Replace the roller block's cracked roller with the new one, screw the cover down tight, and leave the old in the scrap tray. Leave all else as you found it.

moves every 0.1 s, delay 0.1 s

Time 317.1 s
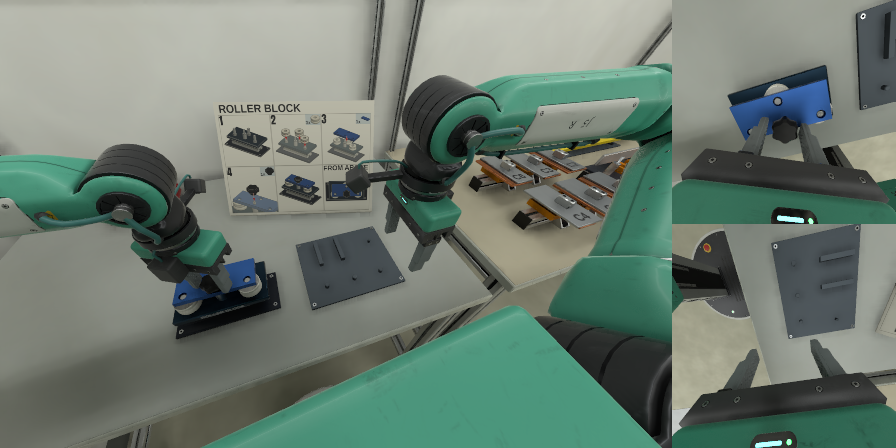C546 R529578311500600500469500595076e620526326 L445592299500600500600500496045e361527262

L500499499500447500500
L500499499500446500500
L500500498500446500500
L500499499500451500500e504487497
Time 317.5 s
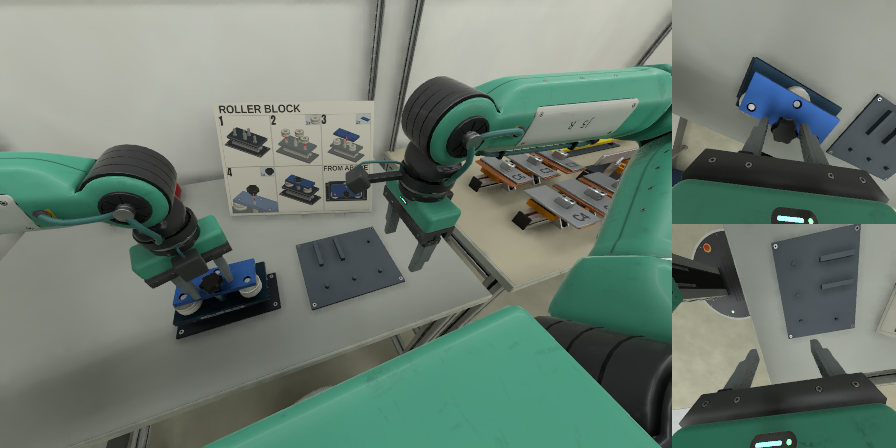C546 R529579311500600500469500595076e620526327 L445592299500600500579500561045e362523261

L500499499500472500500
L500499499500490500500
hold
hold
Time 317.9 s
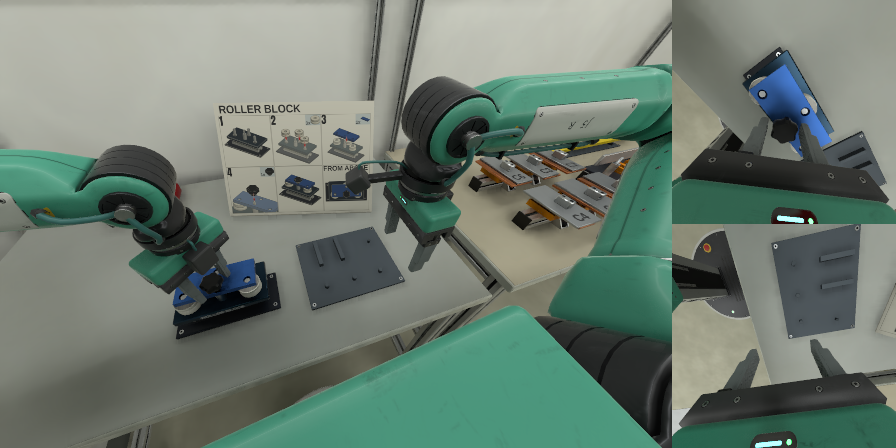C546 R529579311500600500469500595076e620526327 L445592299500600500543500590045e363519260

L500499499501501500460
L500499499501501500460
L500499499500500500460
L500499498500500500490
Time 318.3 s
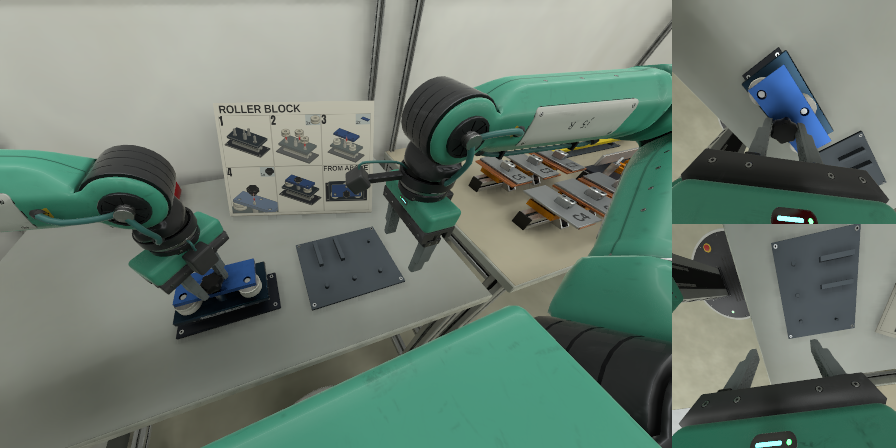C546 R529579311500600500469500595076e620526326 L445592299500600500544500590035e363519259

L500499498500505500490
L500500498500524501490
L500500498500542501500
L500500499500550500500
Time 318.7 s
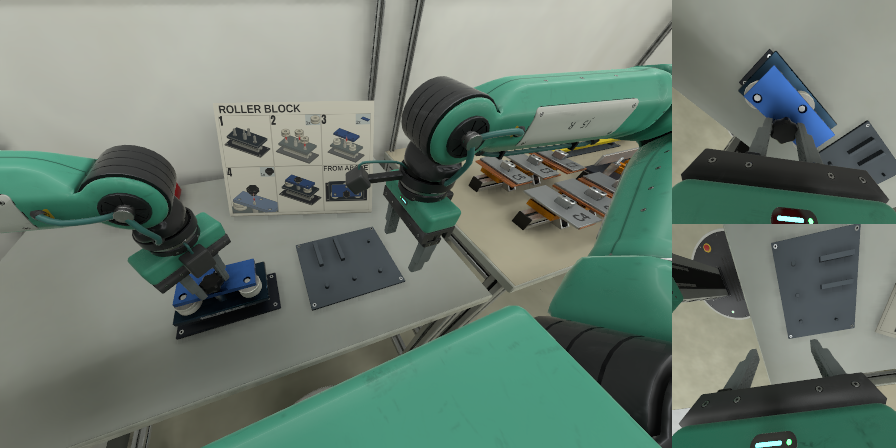C546 R529579311500600500469500595076e620526326 L445592299500600501563500577034e363520260

L500500499500552500500e498511504
L500500499500552501500
L499500499500552501500
L499500499500551501500
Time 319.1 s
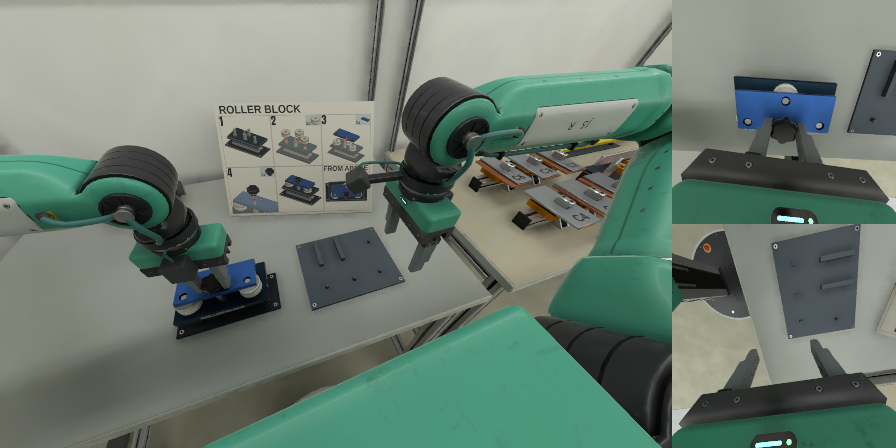C546 R529579311500600500469500595076e620526326 L445592299500600500599500511034e361525261

L499500498500552501500e498511503
L499499498500552501500
L499499498500552501500
L499499498500552501500e498509503
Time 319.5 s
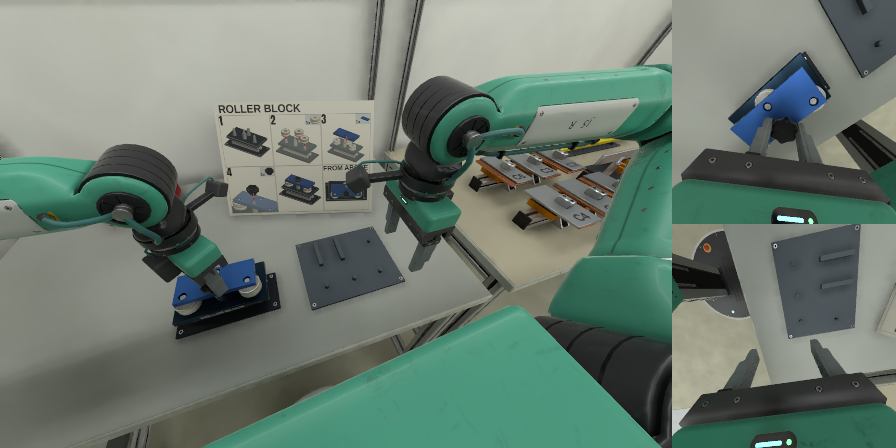C546 R529579311500600500469500595076e620526326 L446592299500600500579500439034e360530262

L499499499500552501500
L499500499501551500500
L499500499501551500500e499509502
L499500499501551500500
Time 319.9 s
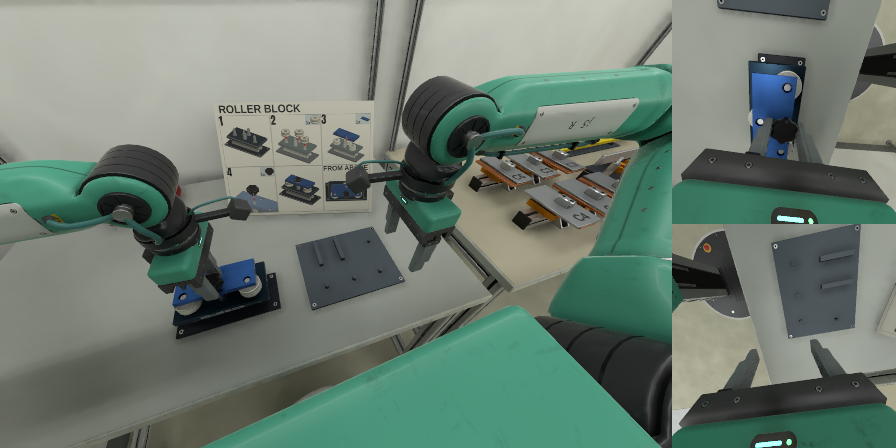C546 R529579311500600500469500595076e620526326 L446592299500600500514500401034e359535264

L500500499501551500500
L500500500501552500500
L500500500501552500500e500508502
L499500500501552500500
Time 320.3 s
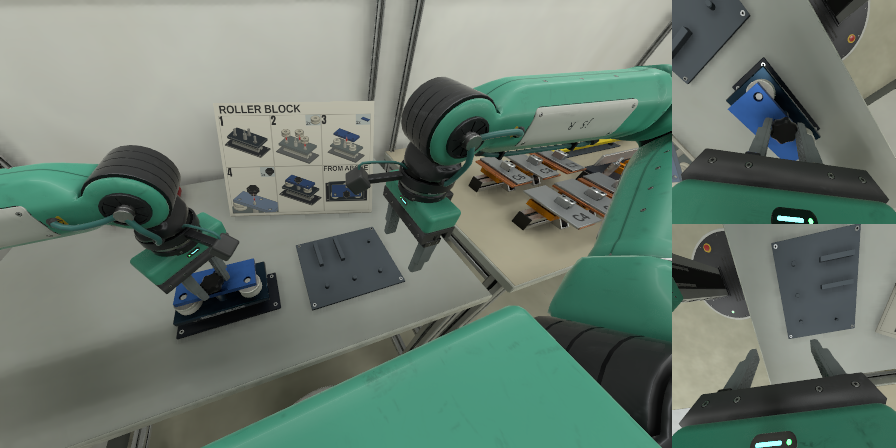C546 R529579311500600500469500595076e620526327 L446592299500600499449500414034e359540265

L499500500501551500500
L499499500501552500500
L499499500500549500500e500507502
L499499499500538500500
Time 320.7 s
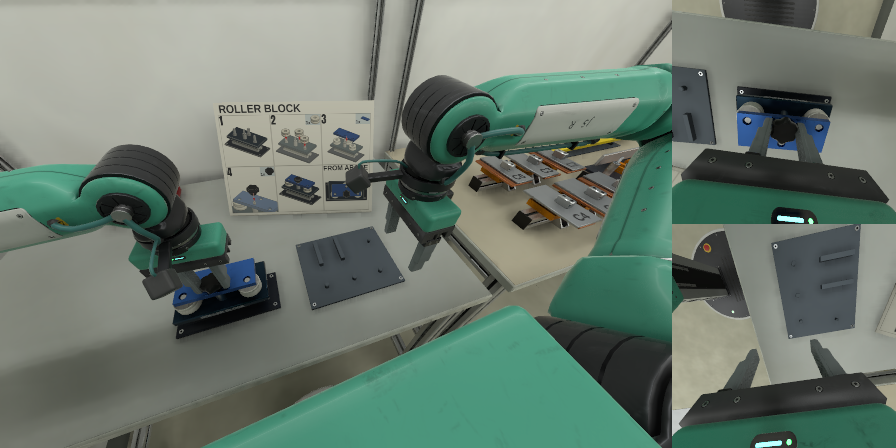C546 R529578311500600500469500595076e620526327 L445592299500600500401500484034e359543266

L499499499500529500500
L500499499500525500500
L500499499500525500500
L500499499500525500500
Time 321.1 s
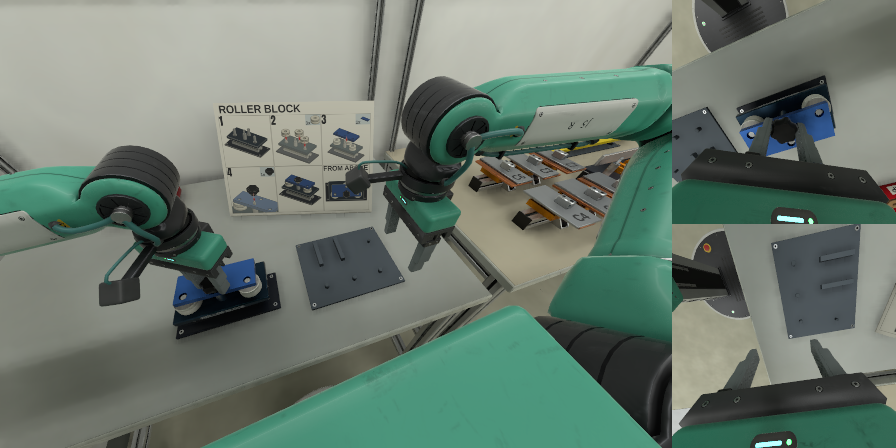C546 R529579311500600500469500595076e620526327 L445592299500600500403500525035e359545267

L500499499500523500500e498501499
L499499499500515500500
hold
hold
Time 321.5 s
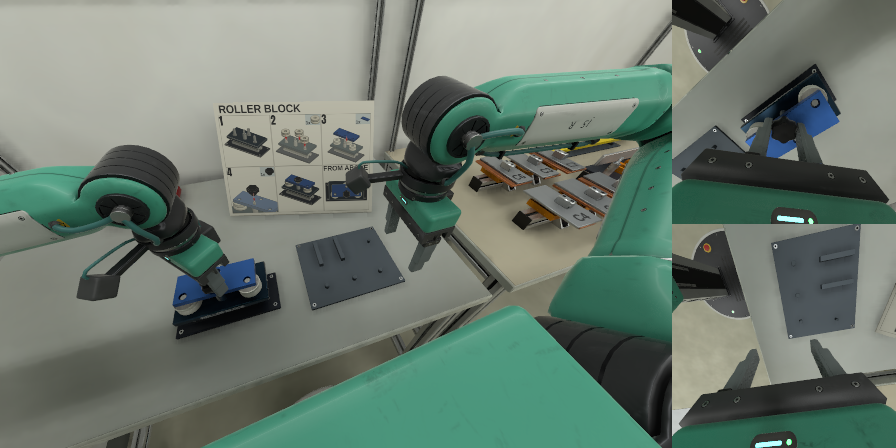C546 R529579311500600500469500595076e620526326 L445592299500600500412500548034e359546267

L499499498500501500520
hold
hold
L500500499
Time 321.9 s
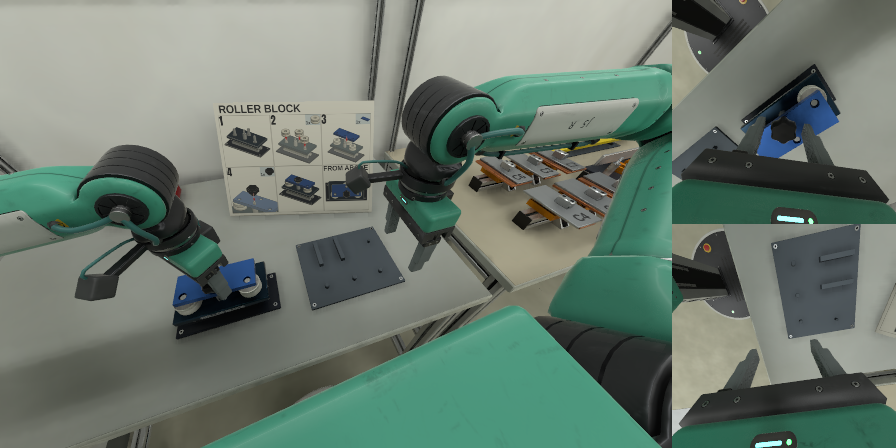C546 R529579311500600500469500595076e621526326 L445592299500600500413500549054e359546266

L500498499500501500526
L500492499
L499484498
L495472494
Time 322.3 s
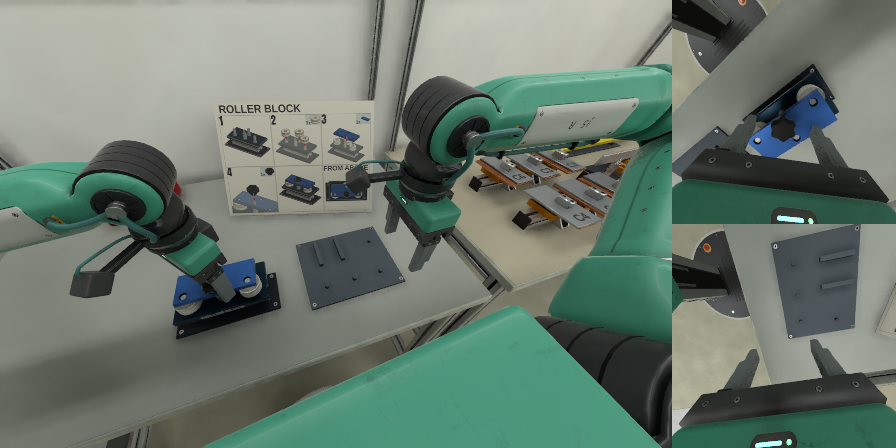C546 R529579311500600500469500595076e621526326 L445590299500600500413500550080e359546266

L488463489
L476467480
L466476472e477494457
L461480469e474499449
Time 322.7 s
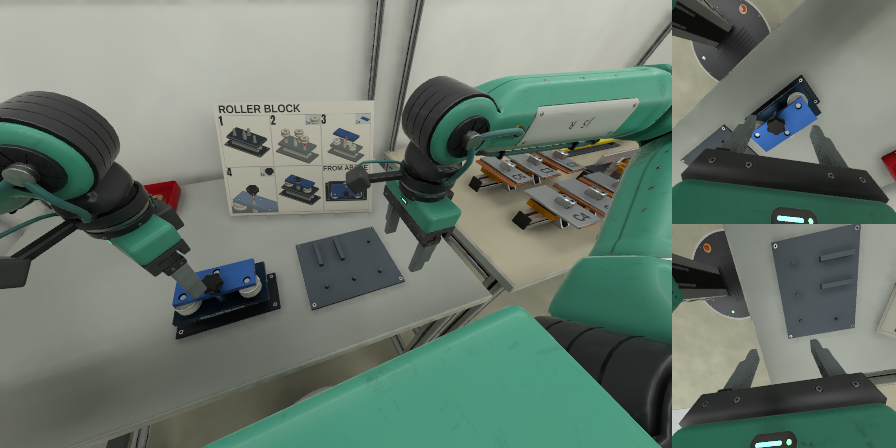C546 R529579311500600500469500595076e620526326 L438577293500600500413500550080e355540259

L463482471e479501451
L470486476e484503459
L477491483e489504469
L486494489
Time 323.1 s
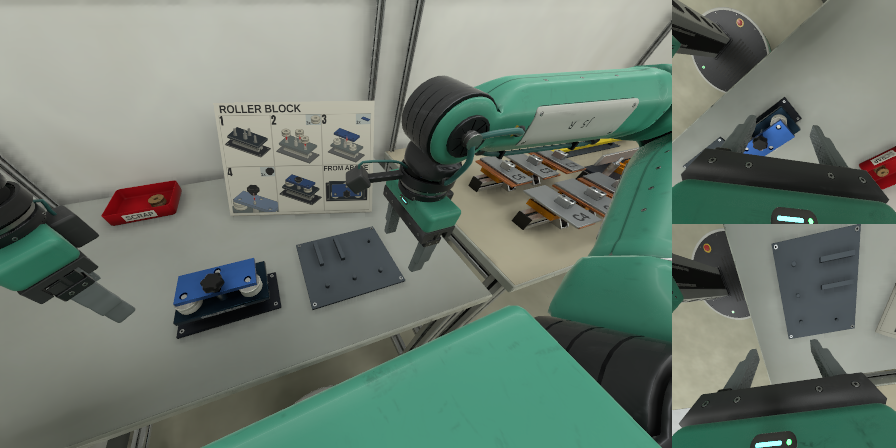C546 R529579311500600500469500595076e621526327 L424570282500600500413500550080e347540239

L492496493
hold
hold
hold
